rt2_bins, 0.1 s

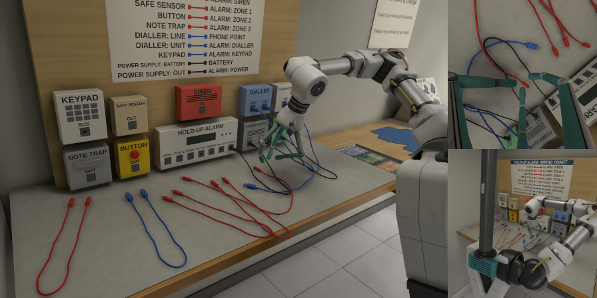R 546 -27 77, 34 5 -94, 93 15 35, 29, tips 0 -19 167, 19 11 200, -19 11 200. Base. Camera -26 717 495, 67 -63 -39, -67 -74 5

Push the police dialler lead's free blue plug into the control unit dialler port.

0 127 139 128 127 128 139 211 128 128 128 128 128 128 128 128 128 128 128 128
